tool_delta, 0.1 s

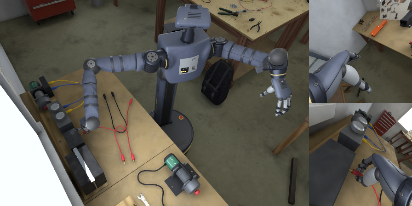R -359 1183 692, -6 100 -4, -56 0 83, 11, tips 15 32 124, 23 58 126, 6 59 125, -10 43 56, -22 42 51. L 577 787 625, 0 100 0, -36 0 93, 96, tips 15 12 123, 21 -106 124, 4 -106 125, -13 -107 122, -28 -104 102. Base. Camera 1248, 4 79 61, 100 -5 0

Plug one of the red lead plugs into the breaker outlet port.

R501500500500500500489t503515495i498489496m500494498r500500500l500500500 L500500500 B500500500
